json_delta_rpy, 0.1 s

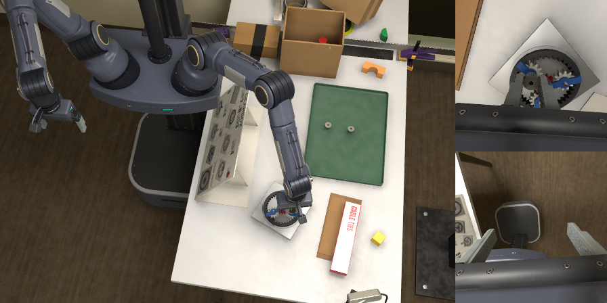R 409 -176 439, 0 0 -100, 0 -100 0, 110. L 455 526 67, 0 0 -100, 23 -97 0, 23. Base. Camera 1100 453 1792, -44 -9 -90, -13 99 -4

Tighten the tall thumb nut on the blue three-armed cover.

{"left": {"position": {"x": 0.1, "y": 0.0, "z": 0.0}, "rotation": {"roll": 0.1, "pitch": 0.2, "yaw": -11.5}, "grip": 0.00}}
